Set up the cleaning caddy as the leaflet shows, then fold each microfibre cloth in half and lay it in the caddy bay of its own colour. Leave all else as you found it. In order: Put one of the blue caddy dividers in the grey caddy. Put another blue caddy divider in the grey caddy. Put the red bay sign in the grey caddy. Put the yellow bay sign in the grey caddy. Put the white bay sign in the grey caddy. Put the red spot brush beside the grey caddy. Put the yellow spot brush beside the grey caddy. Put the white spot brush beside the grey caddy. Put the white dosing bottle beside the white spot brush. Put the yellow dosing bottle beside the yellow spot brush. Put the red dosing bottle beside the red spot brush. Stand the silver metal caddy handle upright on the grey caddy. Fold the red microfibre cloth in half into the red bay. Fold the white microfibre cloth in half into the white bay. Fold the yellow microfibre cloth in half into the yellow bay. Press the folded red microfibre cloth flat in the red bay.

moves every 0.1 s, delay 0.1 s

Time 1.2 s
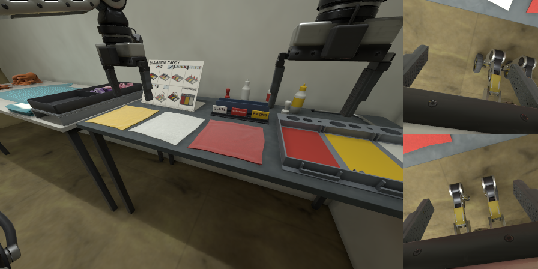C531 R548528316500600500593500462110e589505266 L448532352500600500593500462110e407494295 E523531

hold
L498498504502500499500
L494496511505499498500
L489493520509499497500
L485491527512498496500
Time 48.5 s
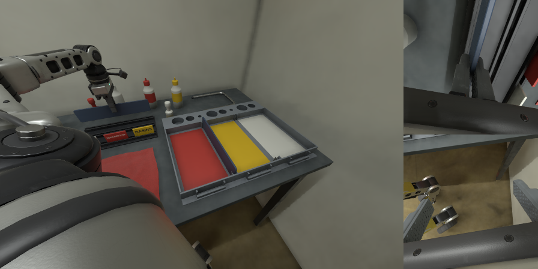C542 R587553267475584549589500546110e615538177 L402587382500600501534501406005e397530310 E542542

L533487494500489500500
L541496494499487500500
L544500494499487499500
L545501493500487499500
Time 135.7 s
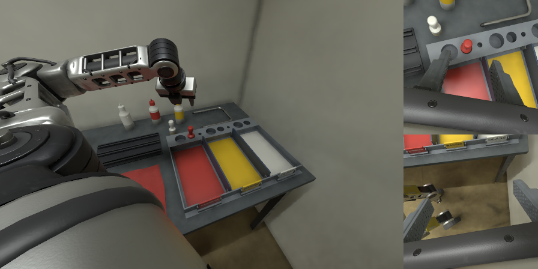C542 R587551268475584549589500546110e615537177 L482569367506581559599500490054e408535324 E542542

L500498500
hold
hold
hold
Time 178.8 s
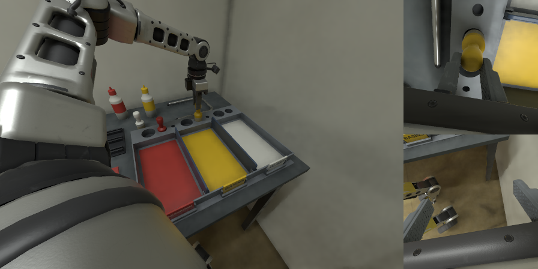C542 R587553268475584549589500546110e615537177 L493582384496600506534507406026e443505335 E542542

L499505500
L500505500
L500505500
L500505500
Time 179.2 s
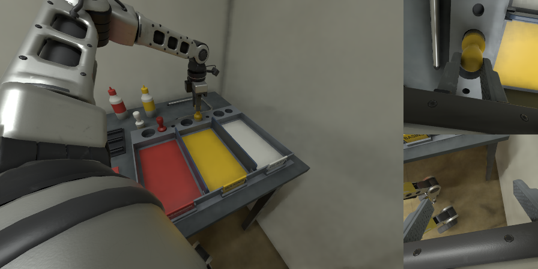C542 R587553268475584549589500546110e615537177 L492585384496600506534507406026e443506336 E542542

L500505500
L501505500
L501504500
L500505500
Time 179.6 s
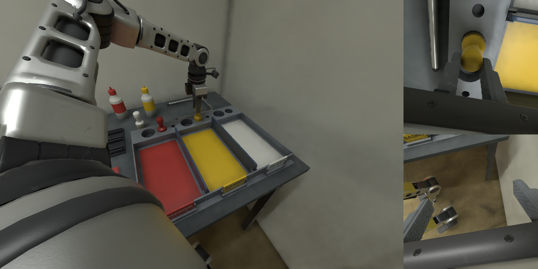C542 R587553268475584549589500546110e615537177 L492587384496600506534507406026e444506336 E542542

L500505499
L500505500
L500505500
L500505500
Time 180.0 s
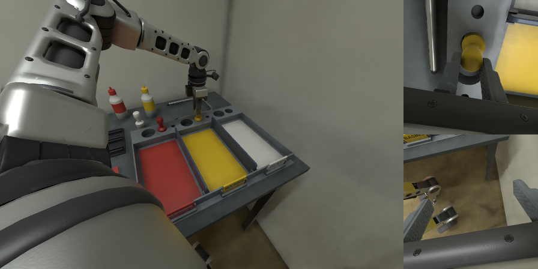C542 R587553268475584549589500546110e615537177 L493589384496600506534507406026e444507337 E542542

L500500500
hold
hold
hold
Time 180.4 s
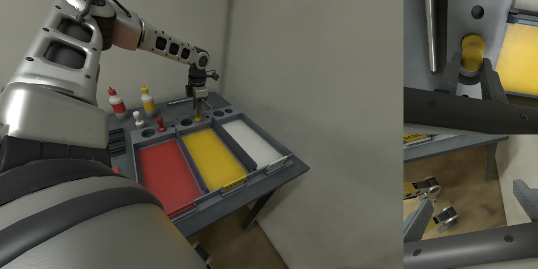C542 R587553268475584549589500546110e615537177 L493589384496600506534507406026e444507337 E542542

hold
hold
L500500500500500500523
hold
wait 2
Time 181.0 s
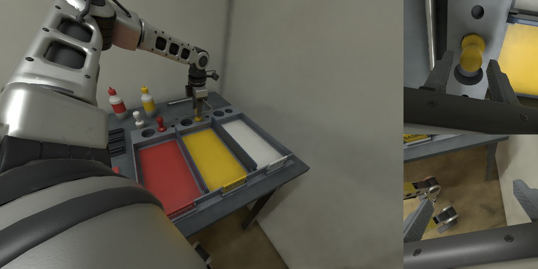C542 R587553268475584549589500546110e615537177 L493589384496600506534507406049e444507337 E542542

hold
hold
L500499500
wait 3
L500491501
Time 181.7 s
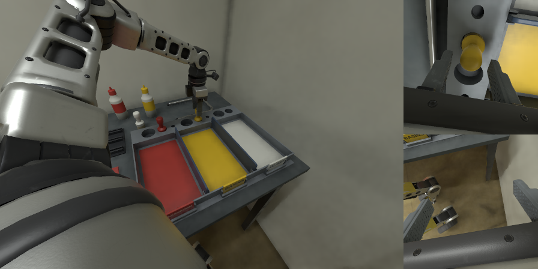C542 R587553268475584549589500546110e615537177 L493589384496600506534507406049e444507337 E542542

L499481501
L497472501
L491469500
L480476499500499498500
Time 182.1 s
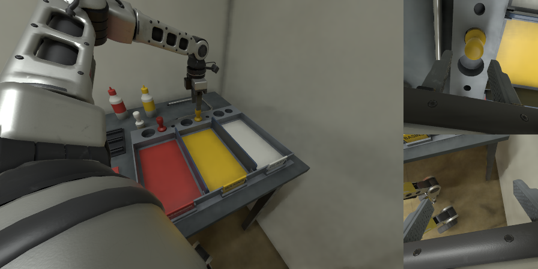C542 R587553268475584549589500546110e615537177 L492580384496600506534507406049e443505335 E542542

L470488497501498496500
L463497496501498495500
L460500496500499494500
L459502497500499494500
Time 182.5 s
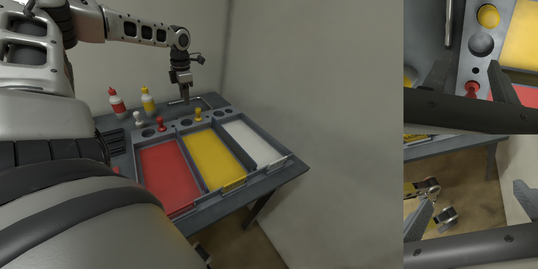C542 R587553268475584549589500546110e615537177 L478575383502600508537506407049e428506330 E542542

L460502498501498495505
L466502497501498497500
L472501496500499497497e475558491
L476500496500500498500
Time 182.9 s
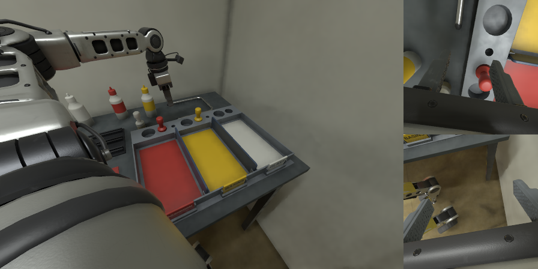C542 R587553268475584549589500546110e615537177 L464575382509599509539505408054e410521324 E542542

L474500496500499497500e499582496
L468500495500498497500e501557490
L460500494500497497500e495535484
L458500495501498496500e491522483
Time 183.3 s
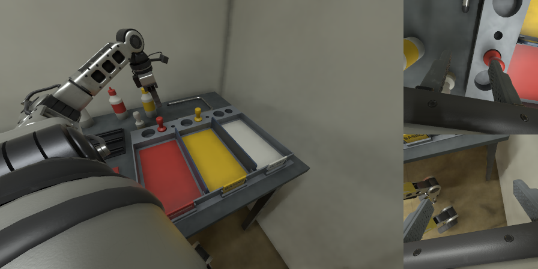C542 R587553268475584549589500546110e615537177 L453576380515598509540503408051e408552321 E542542

L457501496501498496500e489514482
L457501496500498496500e489509482
L461502495500498496504e489505483
L471502497500498497500e490500486
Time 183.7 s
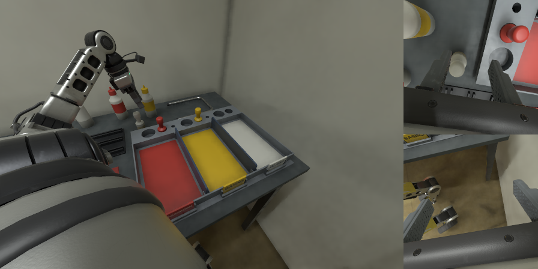C542 R587553268475584549589500546110e615537177 L433576377523597511543500410051e404560313 E542542

L481500499501499499497e492496491
L491499500
hold
hold
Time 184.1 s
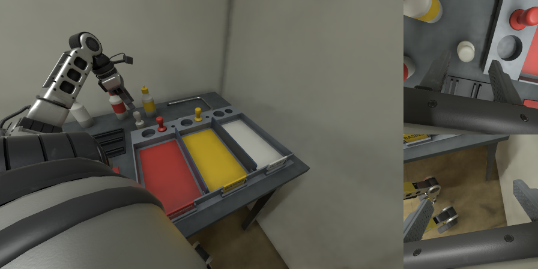C542 R587553268475584549589500546110e615537177 L427576377525596512544500410053e401560309 E542542

hold
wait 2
Le495493498
Le492488495
Le492486495
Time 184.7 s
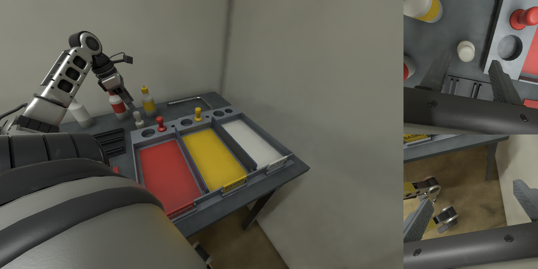C542 R587553268475584549589500546110e615537177 L427576377525596512544500410053e400559309 E542542

Le493486495
Le493487495
Le494487496
Le495488496
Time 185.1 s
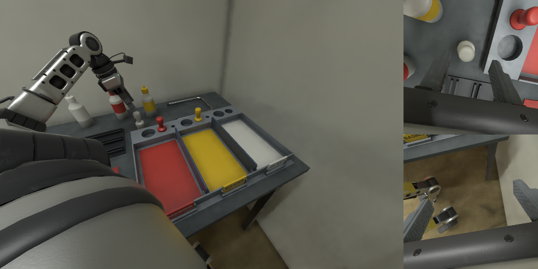C542 R587553268475584549589500546110e615537177 L427576377525596512544500410053e397553306 E542542

Le495487497
Le495487496
Le497489498
hold
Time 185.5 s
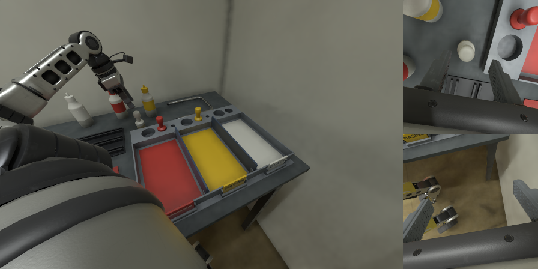C542 R587552268475584549589500546110e615537177 L427576377525596512544500410053e394548305 E542542

hold
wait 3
L501501500
L503501500499501499500
L505502501
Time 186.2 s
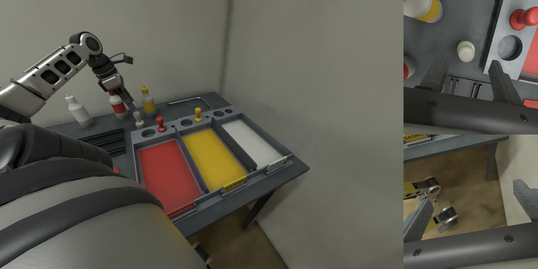C542 R587553268475584549589500546110e615537177 L427576377525596512544500410053e394546304 E542542

L508503502500502499500
L511503502500502499500
L513503502499503499500e504504506
L514504502499503498500e505506508
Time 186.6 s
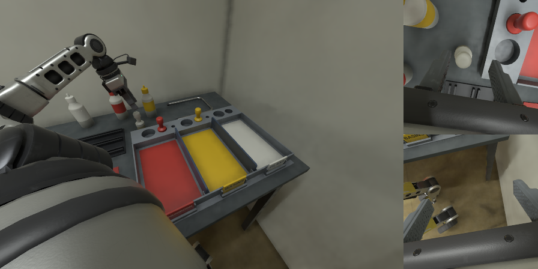C542 R587553268475584549589500546110e615537177 L430577377526596511542499409053e395546306 E542542

L516504502499504498500e505505507
L518504502499505498500e506502509
L521503503500505499500e507502510
L521503503500505499500e507502510
